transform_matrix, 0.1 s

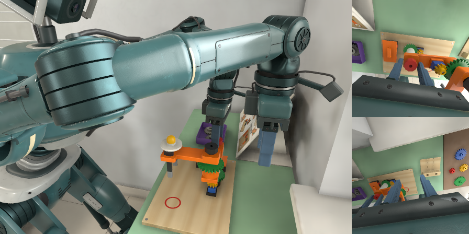R 540 -92 991, 0 0 -100, -1 -100 0, 50. L 436 108 889, 0 0 -100, -12 -99 0, 39. Base. Camera 483 -530 1253, -23 88 -42, 97 25 0
right matrix: 1.000 -0.007 0.004 0.540 -0.007 -1.000 0.001 -0.092 0.004 -0.001 -1.000 0.991; gripper: 0.050
left matrix: 0.993 -0.116 0.000 0.436 -0.116 -0.993 0.002 0.108 0.000 -0.002 -1.000 0.889; gripper: 0.039
base: 0.000 0.000 0.000

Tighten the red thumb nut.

left matrix: 0.943 0.332 -0.001 0.436 0.332 -0.943 0.001 0.108 -0.001 -0.001 -1.000 0.890
